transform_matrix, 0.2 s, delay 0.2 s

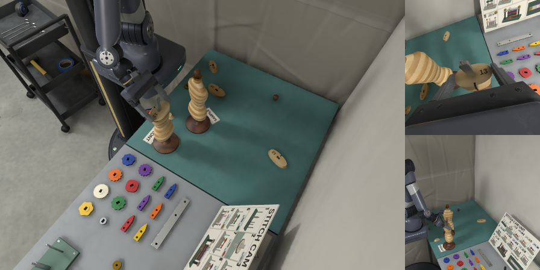R 295 -186 220, 71 2 -71, 2 -100 0, 84. Base. Camera 727 -592 986, -28 44 -85, 84 55 1
matrix: 0.706 0.022 0.708 0.295 0.014 -1.000 0.018 -0.186 0.708 -0.003 -0.706 0.220; gripper: 0.084
base: 0.000 0.000 0.000

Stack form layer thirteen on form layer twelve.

matrix: 0.706 0.022 0.708 0.295 0.014 -1.000 0.017 -0.187 0.708 -0.002 -0.706 0.218; gripper: 0.100
